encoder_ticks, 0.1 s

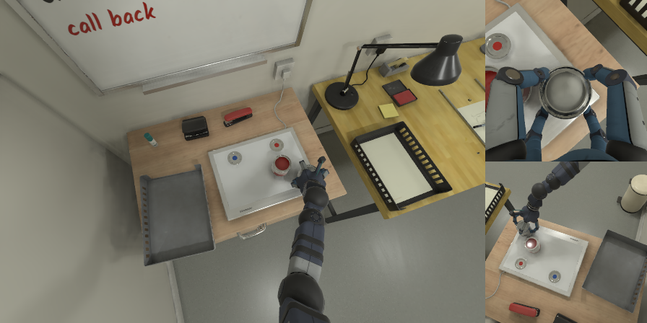R joints 41 21 54 -1 -40 135, 416 -354 75, 45 -37 -81, -89 -17 -41, 71, tips 0 -44 145, 43 2 146, 1 43 146, -44 -1 146. Torso joints 518. Camera 253 -18 901, 34 -11 -93, -32 -95 0
2511,2284,2667,2041,1597,3583,71,0,-44,145,43,2,146,1,43,146,-44,-1,146,518

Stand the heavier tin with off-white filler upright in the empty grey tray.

2512,2280,2716,2039,1539,3585,56,0,-14,135,-1,-2,126,-1,-2,124,0,3,127,518
